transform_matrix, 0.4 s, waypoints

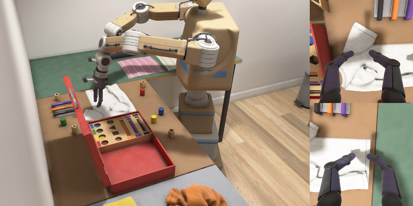R 571 -87 72, 37 17 -91, 42 -91 0, 28, tips 0 -24 146, 0 21 146. L 524 126 74, 21 10 -97, 42 -91 -1, 37, tips 0 27 146, 0 -27 146. Base. Camera 209 1382 905, 1 -83 -55, -100 -3 1
right matrix: 0.828 0.422 0.369 0.571 0.387 -0.906 0.169 -0.087 0.405 0.003 -0.914 0.072; gripper: 0.028; thumb: 0.000 -0.024 0.146; index: 0.000 0.021 0.146
left matrix: 0.882 0.423 0.206 0.524 0.411 -0.906 0.103 0.126 0.231 -0.006 -0.973 0.074; gripper: 0.037; thumb: 0.000 0.027 0.146; index: 0.000 -0.027 0.146
base: 0.000 0.000 0.000

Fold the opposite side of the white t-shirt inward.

right matrix: 0.800 0.423 0.425 0.604 0.375 -0.906 0.195 -0.071 0.468 0.003 -0.884 0.048; gripper: 0.038; thumb: 0.000 -0.028 0.146; index: 0.000 0.027 0.147
left matrix: 0.847 0.424 0.320 0.562 0.396 -0.905 0.152 0.146 0.355 -0.002 -0.935 0.053
